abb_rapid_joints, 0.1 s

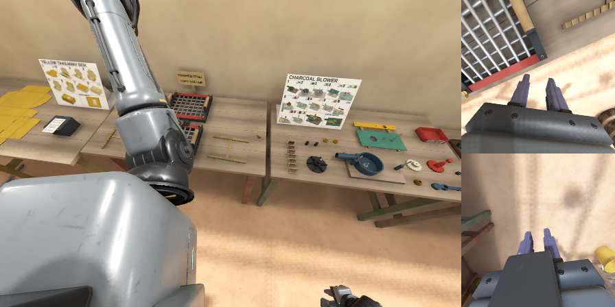R joints 59 10 -80 42 -68 -23 114, 555 -131 771, 0 -1 -100, 0 -100 1, 24. L joints 21 133 -117 135 -1 -6 -67, -44 510 952, -1 0 -100, 66 -75 -1, 34. Torso joints 489. Base. Head 85 58. Camera 167 68 1608, 5 53 -85, 100 -9 0
T_ROB_R: MoveAbsJ [58.5,10.4,-79.6,42.2,-68.3,-23.3,114.5], vmax, fine, tool0;
T_ROB_R: g_MoveTo 23.9;
T_ROB_L: MoveAbsJ [20.9,132.9,-116.6,135.2,-1.1,-6.0,-66.5], vmax, fine, tool0;
T_ROB_L: g_MoveTo 33.8;
Set_torso [489.1];
Set_base [0.0,0.0,0.0];
Set_head [84.9,57.9];

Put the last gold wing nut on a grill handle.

T_ROB_R: MoveAbsJ [58.3,10.5,-79.6,42.6,-68.4,-23.4,114.7], vmax, fine, tool0;
T_ROB_L: MoveAbsJ [20.9,133.0,-116.9,135.0,-0.9,-5.9,-66.7], vmax, fine, tool0;
Set_base [34.3,-25.2,-2.0];
